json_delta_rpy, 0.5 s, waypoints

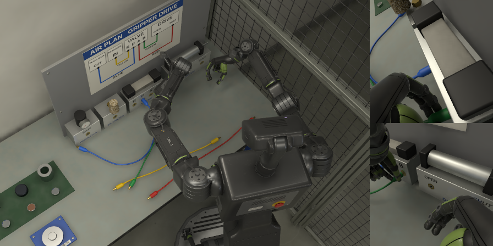R 597 -20 115, -50 32 -81, 73 65 -20, 30, tips 15 25 124, 24 70 125, 6 70 125, -10 40 66, -21 39 59. L 602 212 56, 24 -12 -96, 46 -86 22, 9, tips 15 -34 124, 24 -58 125, 8 -58 124, -10 -43 56, -22 -42 51. Base. Camera -493 487 1856, 45 -17 -88, -23 -97 6

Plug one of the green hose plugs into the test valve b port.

{"right": {"position": {"x": -0.4, "y": -1.0, "z": 0.0}, "rotation": {"roll": 0.0, "pitch": 0.1, "yaw": 0.0}, "grip": 0.32, "thumb": {"thumb_x": 0.1, "thumb_y": -0.3, "thumb_z": 0.1}, "index": {"index_x": 0.0, "index_y": 0.1, "index_z": 0.0}, "middle": {"middle_x": 0.0, "middle_y": 0.1, "middle_z": 0.0}, "ring": {"ring_x": -0.1, "ring_y": 0.3, "ring_z": -0.7}, "little": {"little_x": 0.3, "little_y": 0.0, "little_z": 0.0}}, "left": {"position": {"x": 13.5, "y": 6.1, "z": 0.4}, "rotation": {"roll": -4.5, "pitch": -2.4, "yaw": 0.0}, "grip": 0.00, "thumb": {"thumb_x": 4.5, "thumb_y": -28.0, "thumb_z": -12.0}, "index": {"index_x": -3.3, "index_y": 13.8, "index_z": -5.7}, "middle": {"middle_x": -2.3, "middle_y": 14.5, "middle_z": -7.0}, "ring": {"ring_x": -0.1, "ring_y": -0.1, "ring_z": -0.3}, "little": {"little_x": 0.5, "little_y": 0.0, "little_z": 0.3}}, "base": {"forward": -0.2, "left": -0.1, "turn_left": 0.0}}
